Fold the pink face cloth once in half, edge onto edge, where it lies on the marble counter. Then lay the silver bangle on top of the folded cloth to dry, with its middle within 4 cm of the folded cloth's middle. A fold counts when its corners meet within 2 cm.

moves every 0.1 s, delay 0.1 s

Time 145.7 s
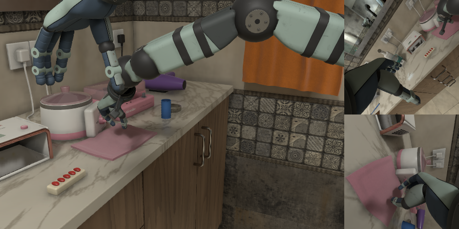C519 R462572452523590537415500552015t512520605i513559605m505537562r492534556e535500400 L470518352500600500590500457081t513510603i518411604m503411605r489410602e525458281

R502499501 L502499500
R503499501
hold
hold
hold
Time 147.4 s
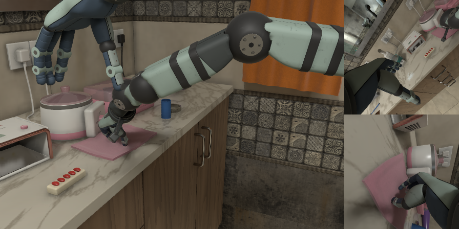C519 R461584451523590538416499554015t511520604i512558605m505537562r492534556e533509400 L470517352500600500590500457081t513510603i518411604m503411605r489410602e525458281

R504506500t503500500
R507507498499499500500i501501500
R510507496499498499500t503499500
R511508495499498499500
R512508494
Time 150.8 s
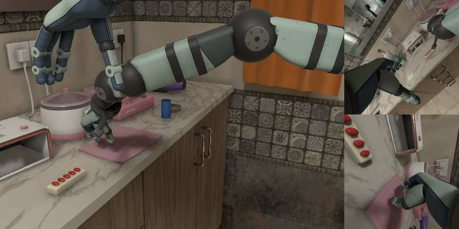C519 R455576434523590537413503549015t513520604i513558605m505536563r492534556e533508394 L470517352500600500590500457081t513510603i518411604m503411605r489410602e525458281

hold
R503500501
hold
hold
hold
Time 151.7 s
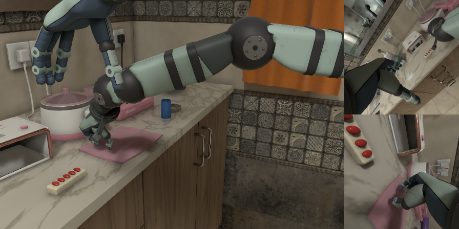C519 R454579434523590537413502549015t513520604i513558605m505536563r492534556e532511394 L470517352500600500590500457081t513510603i518411604m503411605r489410602e525458281

R499507500
R501501500501500501500
hold
R503500500
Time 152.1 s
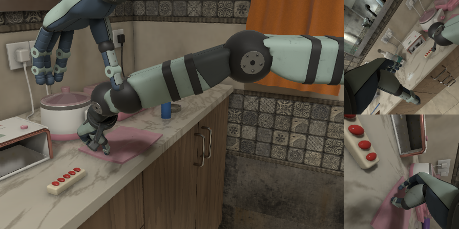C519 R453582434522590538413500550015t513520604i513558605m505536563r492534556e531517393 L470518352500600500590500457081t513510603i518411604m503411605r489410602e525458281

hold
hold
R502500501
hold
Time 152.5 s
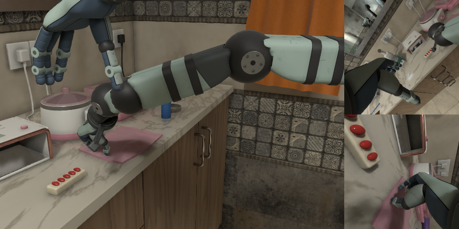C519 R453582434521590538413500550015t513520604i513558605m505536563r492534556e531517393 L470518352500600500590500457081t513510603i518411604m503411605r489410602e525458281

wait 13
Rt500504500i500497500
Rt500505500i500496500
Rt500505500i500495500
Rt500504500i500495500
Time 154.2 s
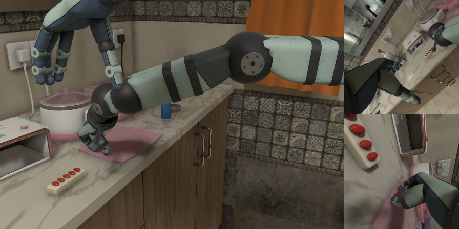C519 R453582434522590538413500550011t513522604i513556605m505536563r492534556e531517393 L470518352500600500590500457081t513510603i518411604m503411605r489410602e525458281

Rt500504500i501495500
Rt500504500i501495500
Rt500504500i501495500
Rt500504500i500495500
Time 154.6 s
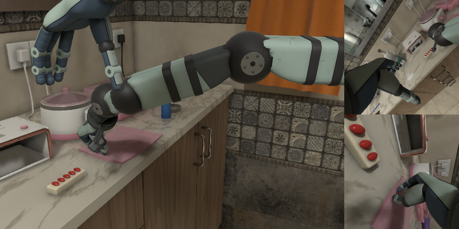C519 R453582434522590538413500550003t513527604i513550605m505536563r492534556e531517393 L470518352500600500590500457081t513510603i518411604m503411605r489410602e525458281

Rt500504500i500495500
Rt499505500i500495500
Rt500505500i501496500
Rt500505500
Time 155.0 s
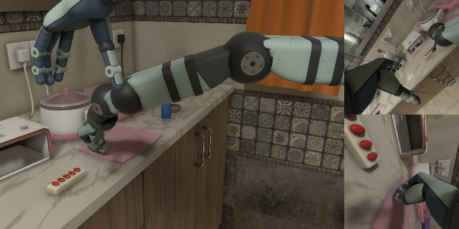C519 R453582434522590538413500550000t513532605i514545606m505536563r492534556e531517393 L470518352500600500590500457081t513510603i518411604m503411605r489410602e525458281

Rt500504498i501494498m500500499r500500499
Rt500508497i501490497m500500497r500500497
Rt501505498i501493498
Rt501505499m500500497r500500498
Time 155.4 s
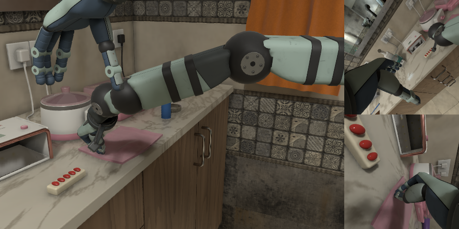C519 R453582434522590538413500550000t512534604i514543605m505536561r492534555e531517393 L470518352500600500590500457081t513510603i518411604m503411605r489410602e525458281

Rm500500498r500500498
Rt500503498i500498499
R503499501499499501500t500496499i499506501m500500501r500500501
R503499501498499502500t500488500i498515501m500500503r500500503
R503499501498499501500t500487500i498517500m500500504r500500504
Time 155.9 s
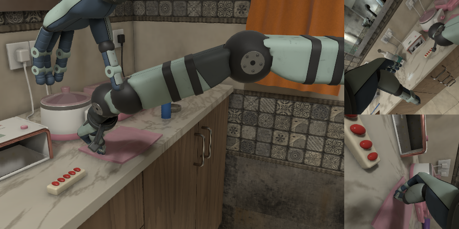C519 R453583434521590538413500549000t512532604i514542605m505536559r492534552e532516393 L470518352500600500590500457081t513510603i518411604m503411605r489410602e525458281

R503499500498498501500i499513499
R503499500498498501500r500500501
R503499501497499501500
R502499500497499501500
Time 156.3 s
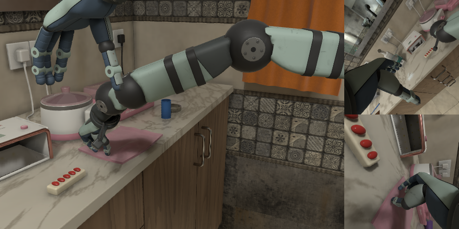C519 R453582434519592536412499547015t512520604i513558605m505536562r492534556e532512395 L470518352500600500590500457081t513510603i518411604m503411605r489410602e525458281

R502499500i500501500
hold
hold
hold
hold
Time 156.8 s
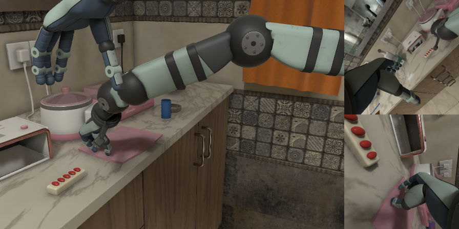C519 R453582434518593534411500546016t512519604i513560605m505536562r492534556e532510397 L470518352500600500590500457081t513510603i518411604m503411605r489410602e525458281

hold
hold
R502498500
Rt501501500
R502499500
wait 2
R502503501500499501500
R502506500
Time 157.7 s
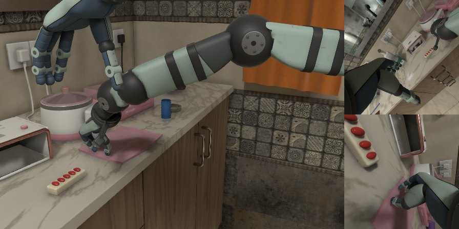C519 R453582434518593534411500546015t513520604i513560605m505536562r492534556e532510397 L470518352500600500590500457081t513510603i518411604m503411605r489410602e525458281

R502506500499500500500
R502505500
Ri500499500
hold
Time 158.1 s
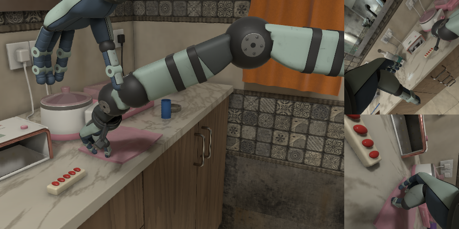C519 R453584434517593533411499546015t512520604i513560605m505536562r492534556e532511397 L470517352500600500590500457081t513510603i518411604m503411605r489410602e525458281

hold
hold
Ri500499500
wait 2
Rt500503500i500497500
Rt500505500i500495500
R503503501
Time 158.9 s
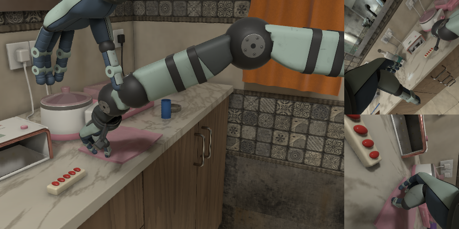C519 R453584434517593533411499546014t512520604i512559605m505536562r492534556e532512397 L470517352500600500590500457081t513510603i518411604m503411605r489410602e525458281

Rt501505500i501494500
Rt501504500i501494500
R503503500t501504500i501494500
Rt501504500i501493500
